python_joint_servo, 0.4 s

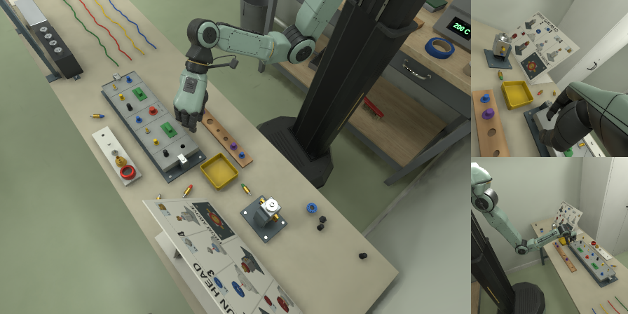R joints 4 13 104 29 -87 -44, 613 76 117, 6 3 -100, 70 71 6, 14, tips 20 33 149, 21 80 150, 8 52 89, -13 48 80. Torso joints 755. Camera 744 554 799, -24 -41 -88, -90 44 4
arm.servo_j([0.071, 0.223, 1.809, 0.505, -1.521, -0.764])
arm.gripper.move(0.014)
arm.move_thumb(0.020, 0.033, 0.149)
arm.move_index(0.021, 0.080, 0.150)
arm.move_middle(0.008, 0.052, 0.089)
arm.move_ring(-0.013, 0.048, 0.080)
torso.move(0.755)

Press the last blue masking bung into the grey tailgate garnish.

arm.servo_j([-0.111, 0.094, 1.964, 0.498, -1.552, -0.716])
arm.move_thumb(0.020, 0.032, 0.149)
